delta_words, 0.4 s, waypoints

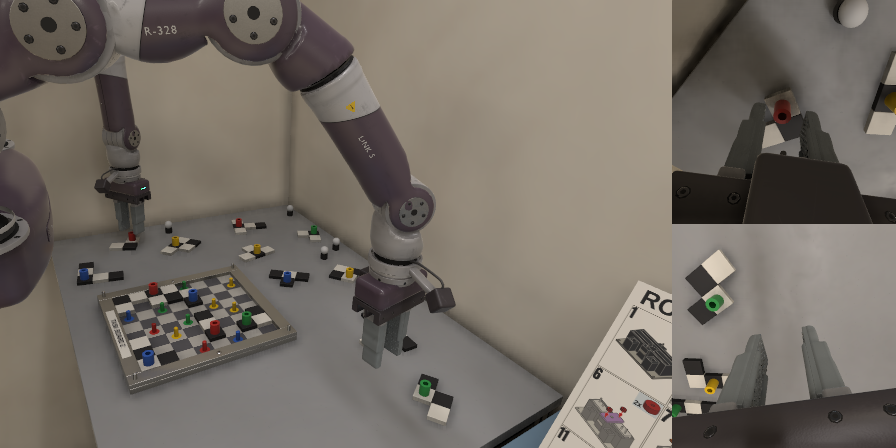R 95 417 546, 0 100 0, -73 0 -69, 34. L -470 488 1068, 0 100 0, 93 0 -36, 34. Base. Camera 533, 3 39 92, 100 -7 0

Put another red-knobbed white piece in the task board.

R right 0 tipaway 0 L down 21 tipaway 0 B500500500
